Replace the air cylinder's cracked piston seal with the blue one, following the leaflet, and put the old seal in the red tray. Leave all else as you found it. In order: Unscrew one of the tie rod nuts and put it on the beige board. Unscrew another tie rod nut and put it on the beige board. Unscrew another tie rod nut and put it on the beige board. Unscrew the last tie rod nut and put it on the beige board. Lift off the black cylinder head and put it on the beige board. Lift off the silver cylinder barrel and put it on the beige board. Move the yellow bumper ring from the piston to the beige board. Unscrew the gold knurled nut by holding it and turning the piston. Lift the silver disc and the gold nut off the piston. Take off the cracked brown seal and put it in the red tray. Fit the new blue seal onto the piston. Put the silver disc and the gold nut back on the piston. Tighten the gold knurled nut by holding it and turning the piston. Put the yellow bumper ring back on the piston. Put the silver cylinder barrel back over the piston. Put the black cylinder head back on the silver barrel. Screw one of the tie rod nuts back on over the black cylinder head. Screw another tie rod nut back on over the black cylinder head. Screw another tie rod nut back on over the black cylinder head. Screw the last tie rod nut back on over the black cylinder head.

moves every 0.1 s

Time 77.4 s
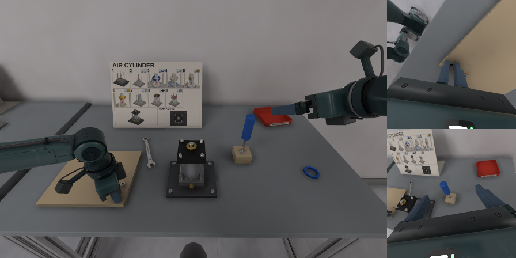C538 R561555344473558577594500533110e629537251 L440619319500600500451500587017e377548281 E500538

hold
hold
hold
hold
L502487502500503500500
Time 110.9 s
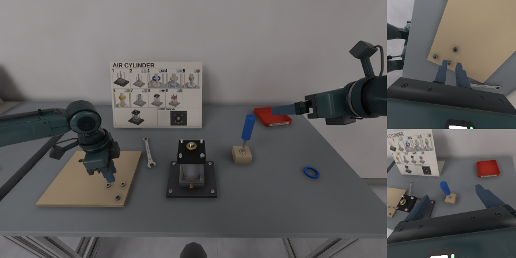C538 R561555344473558577594500533110e629537251 L437606330500600500486500599021e378541283 E500538

L539470501500548500500
L537470502500548500500
L536470502500549500500e522486521
L536470500500549500500e523486520
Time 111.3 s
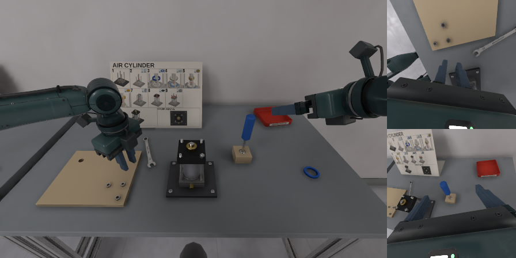C538 R561555344473558577594500533110e629537251 L452594331500600500554500584021e387537291 E500538

L536471498500549500500e524487519
L537473498500548500500e527487519
L538476499500548500500e530487519
L539481499500548500500
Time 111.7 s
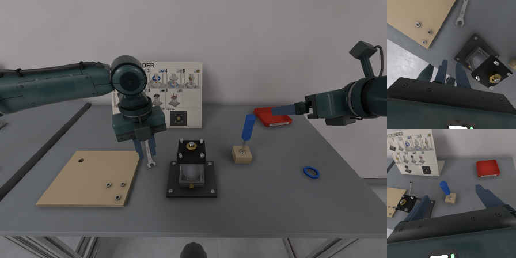C538 R561555344473558577594500533110e629537251 L468583330500600500595500530021e398531299 E500538

L539484499500549500500
L540488500500548500500
L543491501500549500500
L545495501500549500500e539497514
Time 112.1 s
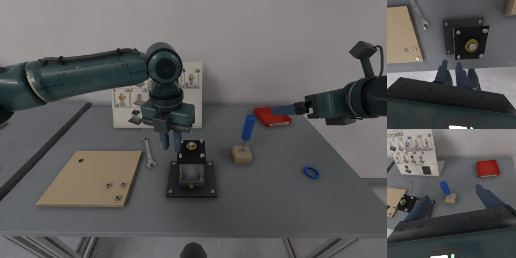C538 R561555344473558577594500533110e629537251 L486578330499600500592501462021e412530306 E500538

L544499501500548500500e539500512
L542502501500545499500e539502510
L537506501500539499500e533504507
L523513501500526500500
